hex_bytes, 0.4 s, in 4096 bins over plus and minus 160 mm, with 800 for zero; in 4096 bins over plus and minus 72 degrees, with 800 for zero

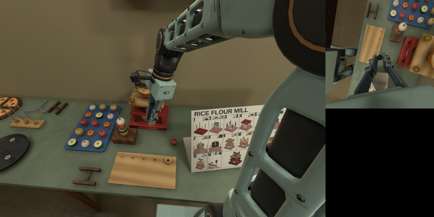R -45 434 370, -24 97 -10, -41 0 91, 17. Base. Head 4 46. Camera 707, 0 72 69, 100 0 0

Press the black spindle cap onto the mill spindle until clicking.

813D225DF726800B2DF22800800800800800
